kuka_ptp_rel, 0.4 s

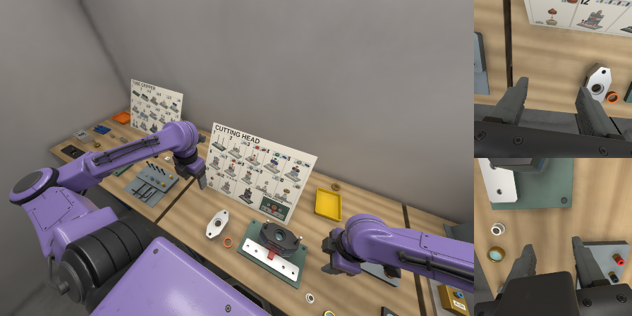R joints 132 39 38 135 -63 -61 -5, 344 -153 87, 0 1 -100, 99 16 0, 52. L joints 147 100 41 138 -45 -126 -96, 335 335 171, 0 0 -100, -6 -100 0, 66. Torso joints 786. Base. Camera 119 38 652, 59 33 -73, 49 -87 0

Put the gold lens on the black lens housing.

R: PTP_REL {A1 -1.59, A2 -0.45, A3 -0.73, A4 -0.47, A5 -2.65, A6 1.29, A7 0.09}
L: PTP_REL {A1 0.07, A2 -0.20, A3 0.14, A4 -0.02, A5 0.31, A6 -0.08, A7 0.17}
SET_torso({t1 -1.2})
